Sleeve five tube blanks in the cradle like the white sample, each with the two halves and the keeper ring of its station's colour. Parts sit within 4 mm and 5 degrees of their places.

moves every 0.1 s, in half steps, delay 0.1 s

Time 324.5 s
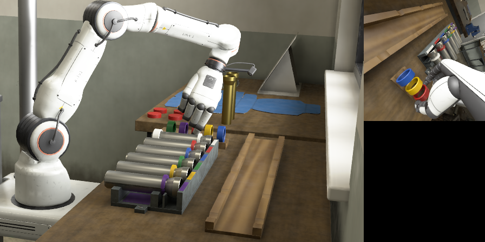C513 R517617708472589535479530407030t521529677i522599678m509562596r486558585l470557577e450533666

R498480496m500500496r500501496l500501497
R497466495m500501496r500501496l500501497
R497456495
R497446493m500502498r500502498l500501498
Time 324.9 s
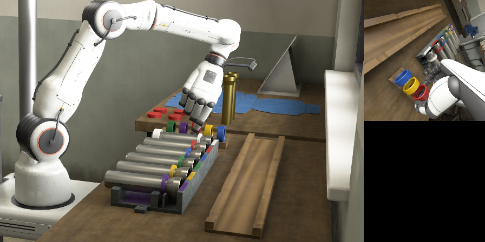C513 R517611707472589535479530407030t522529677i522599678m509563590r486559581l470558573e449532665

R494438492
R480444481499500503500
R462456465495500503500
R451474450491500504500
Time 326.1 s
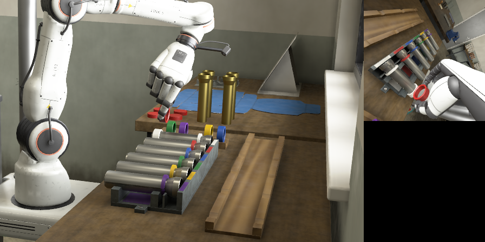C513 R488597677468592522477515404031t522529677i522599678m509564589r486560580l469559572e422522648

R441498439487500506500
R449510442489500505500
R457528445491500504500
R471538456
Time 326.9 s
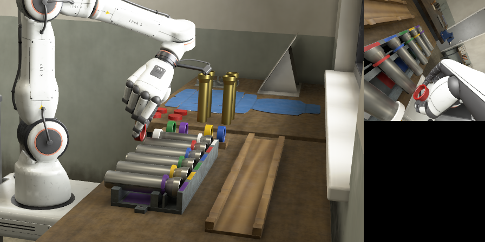C513 R475607660465592515476507403031t522529677i522599678m509564589r486560580l469559572e411521642

hold
R499498498
hold
hold
R499502498
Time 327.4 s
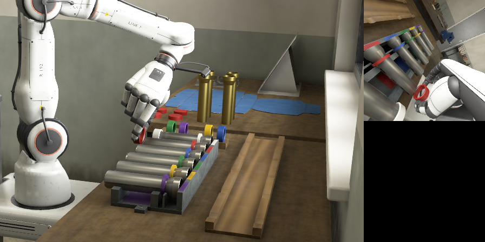C513 R475608660465592515476507403031t522529677i522599678m509564589r486560580l469559572e410521642

R501504497499500498500
R501506497499498498500
R499508498499498498500
R498510496
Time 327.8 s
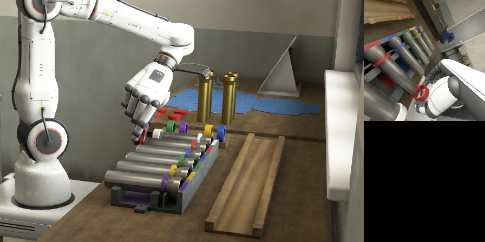C513 R475610660466593514477506403031t522529677i522599678m509564589r486560580l469559572e410521642

R498510496501498497500
R499510498500498496500
R500508500
R499508498
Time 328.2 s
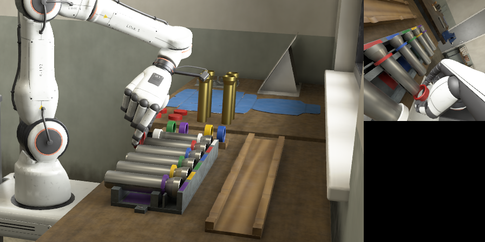C513 R475612660467594513479506403031t522529677i522599678m509564589r486560580l469559572e410521642

R500510496
R500510496
R501506497
R502504499
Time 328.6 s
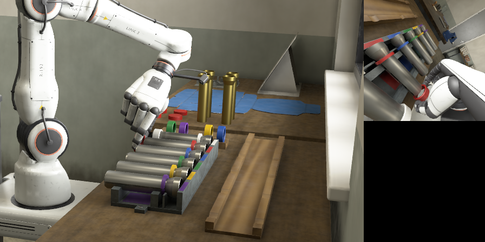C513 R475615659467594513478506403031t522529677i522599678m509564589r486560580l469559572e411521642

hold
hold
hold
R499496498
R504496498
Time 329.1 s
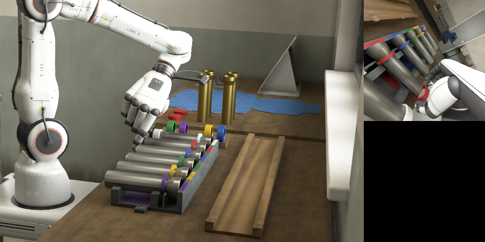C513 R476615659468594513478506403031t522529677i522599678m509564589r486560580l469559572e411521642

R508496498
R510498498
R508500498
R504500498
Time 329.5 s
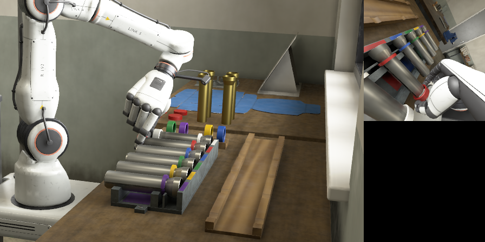C513 R477615659467594513478506403031t522529677i522599678m509564589r486560580l469559572e412521643

hold
hold
R501498497
hold
R503498497
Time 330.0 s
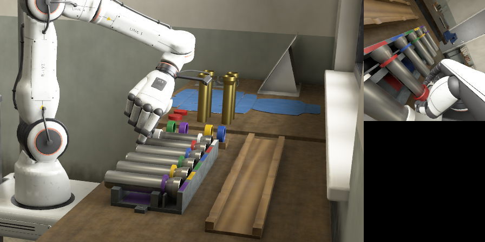C513 R478615659468594513478506403031t522529677i522599678m509564589r486560580l469559572e412521643

R505498496
R505498497
R505498497
R505498497
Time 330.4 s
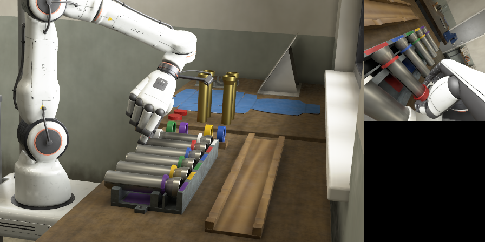C513 R479615659467594513478506403031t522529677i522599678m509564589r486560580l469559572e413521643

R505498497
R505498497
hold
hold
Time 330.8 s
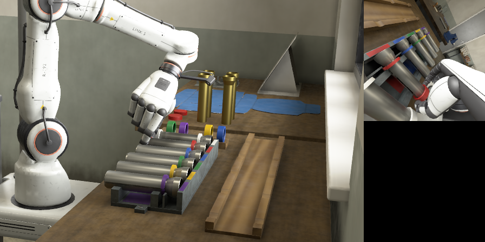C513 R480615658467594513478506403031t522529677i522599678m509564589r486560580l469559572e414521644

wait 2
R503500497
R505500496
R505500496
R505500497
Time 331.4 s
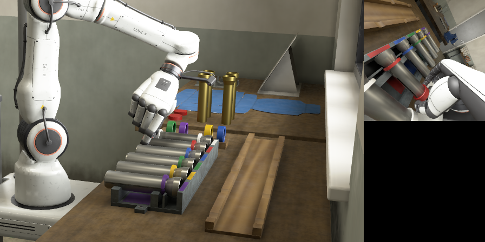C513 R481615658468594513478506403031t522529677i522599678m509564589r486560580l469559572e415521644

R506498499
R508498498
R505498497
R503498497
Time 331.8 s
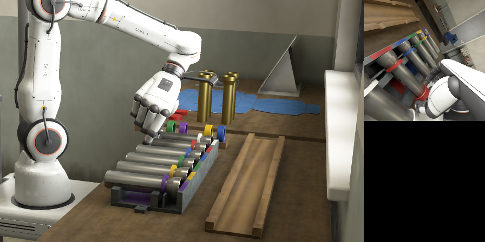C513 R483615658467594513478506403031t522529677i522599678m509564589r486560580l469559572e416521645

R501498497499500498500
hold
hold
hold
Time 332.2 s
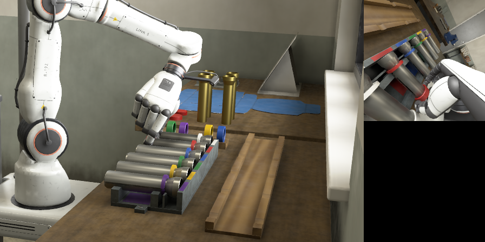C513 R483615658468594513478506403031t522529677i522599678m509564589r486560580l469559572e416521645

Rt500513498i501488498r499501499
hold
hold
hold
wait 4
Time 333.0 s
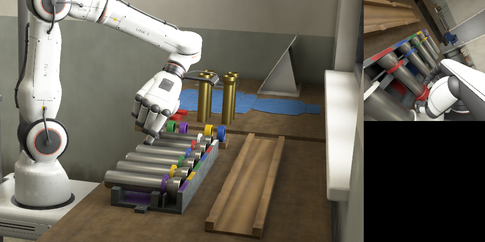C513 R483615658468594513478506403031t521529677i521599678m509564589r486561579l469559572e416521645

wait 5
R499500498
R499500498498500501500
R498500501496500502500
R499498503492500502500
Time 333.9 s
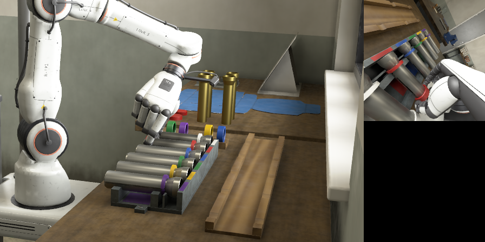C513 R483615658468594512478505402031t521529677i521599678m509564589r486561579l469559572e417521645

R499498503492500502500
R500500500492500502500
R500500500493500503500
R498498501491500504500
